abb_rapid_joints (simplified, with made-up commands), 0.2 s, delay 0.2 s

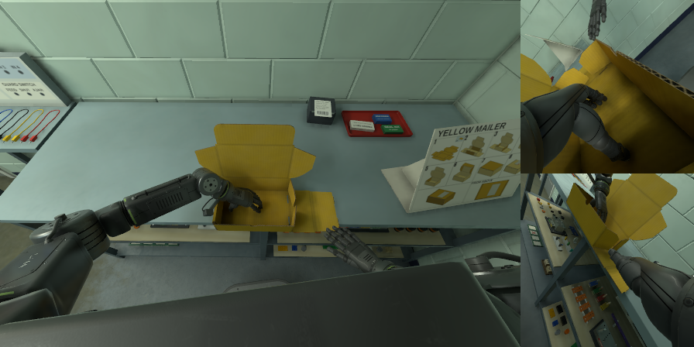R joints 4 87 -90 131 -67 -42 117, 203 -267 833, 18 9 -98, 88 43 20, 23, tips 46 87 63, 22 119 84, 4 126 89, -15 121 82, -34 103 71. L joints 44 31 -79 91 81 -49 -52, 399 11 812, 0 -3 -100, 14 99 -3, 81, tips 13 11 102, 18 -89 104, 3 -90 105, -11 -90 102, -23 -86 87. Torso joints 801. Base. Head -7 56. Camera 119 -10 1459, 55 -7 -83, -12 -99 0
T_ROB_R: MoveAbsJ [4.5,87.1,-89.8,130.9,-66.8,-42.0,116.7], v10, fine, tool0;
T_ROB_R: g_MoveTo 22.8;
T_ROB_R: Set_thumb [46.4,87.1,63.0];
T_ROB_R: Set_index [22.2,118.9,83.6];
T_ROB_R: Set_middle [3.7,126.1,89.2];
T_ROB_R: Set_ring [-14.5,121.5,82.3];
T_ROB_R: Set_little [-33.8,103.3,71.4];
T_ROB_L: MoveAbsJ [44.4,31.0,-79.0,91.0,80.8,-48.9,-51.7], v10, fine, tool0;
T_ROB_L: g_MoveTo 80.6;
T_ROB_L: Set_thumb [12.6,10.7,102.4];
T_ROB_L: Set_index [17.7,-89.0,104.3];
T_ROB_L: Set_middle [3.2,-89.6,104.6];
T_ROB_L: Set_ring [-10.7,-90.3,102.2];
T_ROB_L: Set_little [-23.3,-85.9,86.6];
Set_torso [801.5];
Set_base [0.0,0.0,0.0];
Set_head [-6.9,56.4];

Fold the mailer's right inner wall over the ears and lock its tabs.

T_ROB_R: MoveAbsJ [3.3,71.1,-96.5,113.3,-72.6,-55.9,127.3], v400, fine, tool0;
T_ROB_R: Set_thumb [46.5,87.5,63.2];
T_ROB_R: Set_index [22.4,121.1,80.4];
T_ROB_R: Set_middle [3.7,128.7,85.8];
T_ROB_R: Set_little [-33.8,103.4,71.3];
T_ROB_L: MoveAbsJ [44.0,30.2,-79.4,89.2,80.7,-48.8,-52.5], v40, fine, tool0;
T_ROB_L: g_MoveTo 72.2;
T_ROB_L: Set_thumb [11.9,5.5,103.4];
T_ROB_L: Set_index [17.6,-89.0,104.3];
T_ROB_L: Set_middle [2.3,-83.7,106.4];
T_ROB_L: Set_ring [-10.6,-90.5,102.3];
T_ROB_L: Set_little [-23.4,-85.6,86.7];
Set_base [0.0,0.1,0.0];
